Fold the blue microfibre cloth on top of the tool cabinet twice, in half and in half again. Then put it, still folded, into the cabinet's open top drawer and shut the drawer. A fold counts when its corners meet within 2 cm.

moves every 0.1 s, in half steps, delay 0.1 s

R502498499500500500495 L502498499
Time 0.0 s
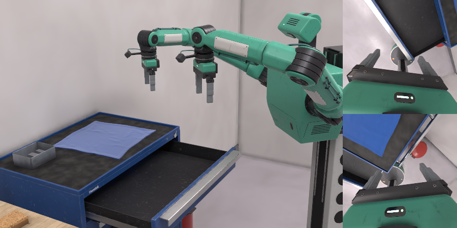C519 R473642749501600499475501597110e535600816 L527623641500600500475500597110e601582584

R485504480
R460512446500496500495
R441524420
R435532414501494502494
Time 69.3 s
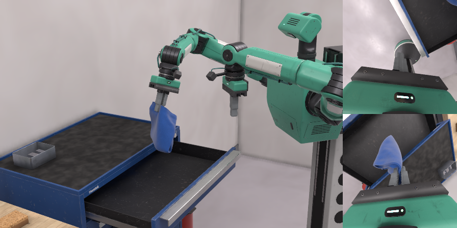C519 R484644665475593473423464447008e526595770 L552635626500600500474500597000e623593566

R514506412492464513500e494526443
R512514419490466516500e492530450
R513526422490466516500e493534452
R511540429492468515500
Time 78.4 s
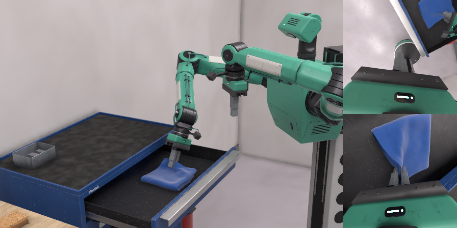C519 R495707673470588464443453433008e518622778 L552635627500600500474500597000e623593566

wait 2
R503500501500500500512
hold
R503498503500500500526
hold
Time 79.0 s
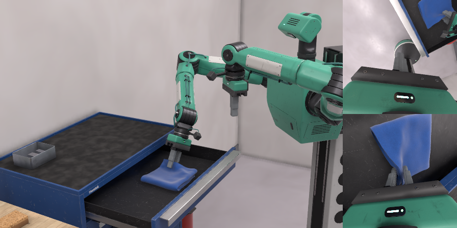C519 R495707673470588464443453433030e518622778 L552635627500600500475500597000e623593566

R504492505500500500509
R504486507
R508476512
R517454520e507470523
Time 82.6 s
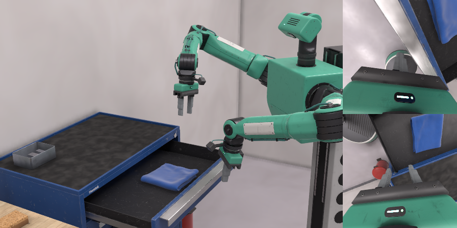C519 R510661706494599488436487424050e531596803 L543700631482598510476486596000e616618559

L417496549
L408496554e408492552
R499500503 L406496555e411492558
L409496552e416498560
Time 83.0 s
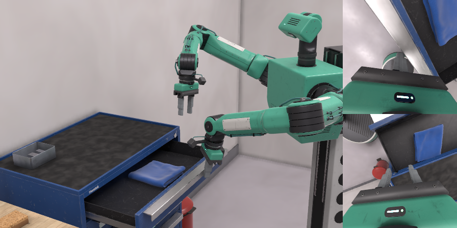C519 R511661706493599488436487424050e531596803 L526700641483598510476486596000e598617568

L411496551e423504560
L411496551
R503498501 L409496552
L409496552
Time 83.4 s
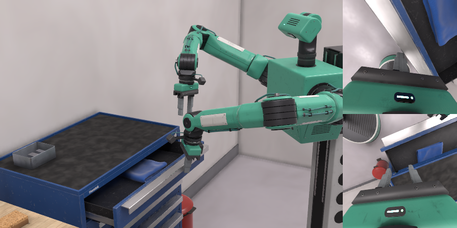C519 R511661706493599488436487424050e531596803 L508700652483598510476486596000e581617581

L413496549
L420496544
L436498535
L452498526
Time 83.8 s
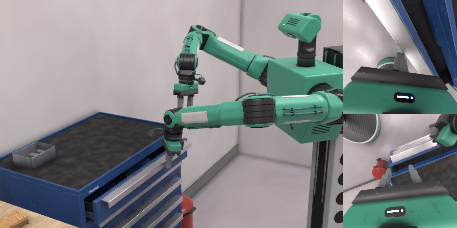C519 R510661706494599488436487424050e531596803 L491700662483598510476486596000e569620594

L463498522
L465498522
L475498514
hold
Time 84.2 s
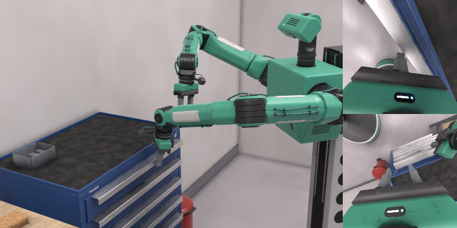C519 R510661706494599488436487424050e531596803 L482700667482598510476485596000e563623603

hold
hold
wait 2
L504498499
hold
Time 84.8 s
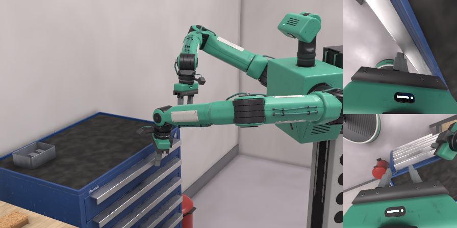C519 R510661706494599488436487425050e531596803 L482700667482598510476485596000e562623604

hold
hold
L532494483e517486476
L562486465500500500525
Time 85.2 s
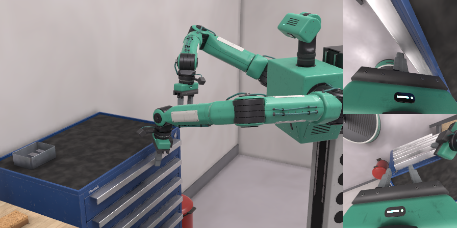C519 R510661706494599488436487424050e531596803 L482700667482598510476485596000e562623603

L585472450
L592464448500500500540
L591452450500500500540
L585442452500500500540
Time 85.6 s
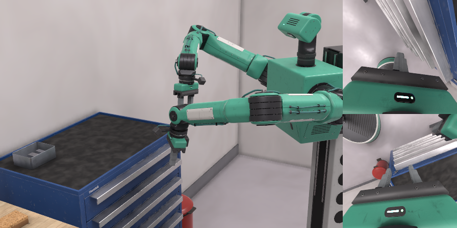C519 R511661706494599488436487424050e531596803 L499694657481598510476485596000e573617590

L580432456501500497540
L571432461501500497540e565466454
L547454477499500498540
L518480492499500498529
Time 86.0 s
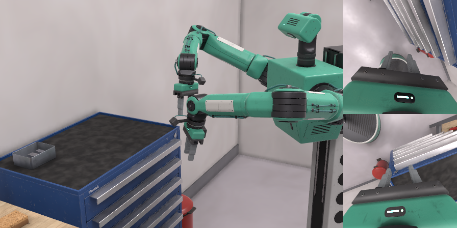C519 R510661706494599488436487424050e531596803 L514681648481598511476485596052e588610577

hold
hold
hold
L504498501
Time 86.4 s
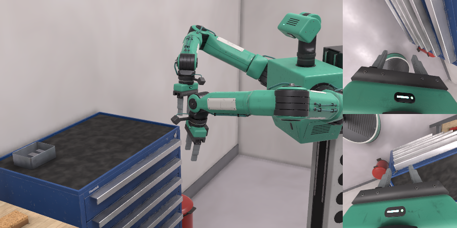C519 R510661706494599488436487424050e531596803 L515681647482598511476485596071e590608576

hold
hold
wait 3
L501498504
hold
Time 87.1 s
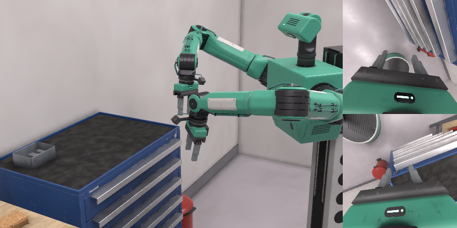C519 R510661706494599488436487424050e531596803 L515681647482598511476485596071e590608576

hold
hold
hold
hold
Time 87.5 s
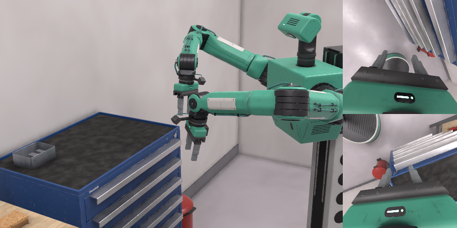C519 R510661706494599488436487424050e531596803 L515681648482598511476485596071e590608577

hold
hold
hold
hold
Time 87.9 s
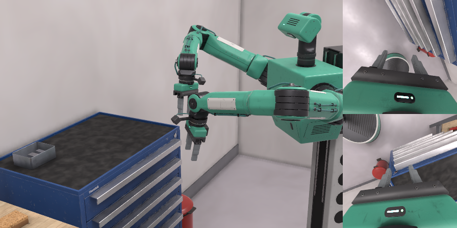C519 R510661706494599488436487424050e531596803 L515681648482598511476485596071e590608577

done
